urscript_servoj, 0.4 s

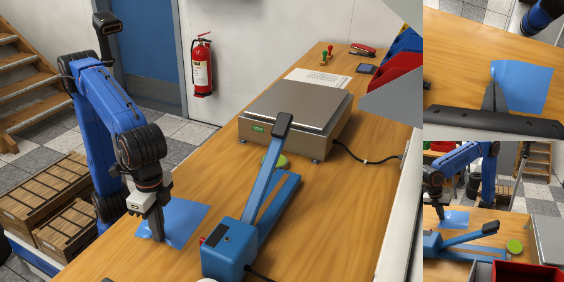R joints 26 -1 99 0 81 -34, 742 -304 873, 1 -1 -100, -13 99 -1, 2. Camera 1227 -770 1559, -47 71 -53, 85 52 -5
servoj([0.4590, -0.0208, 1.7335, -0.0021, 1.4145, -0.5911])
rq_move(250)

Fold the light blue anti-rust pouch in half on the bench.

servoj([0.4194, -0.0438, 1.7429, -0.0551, 1.3980, -0.5436])
rq_move(245)
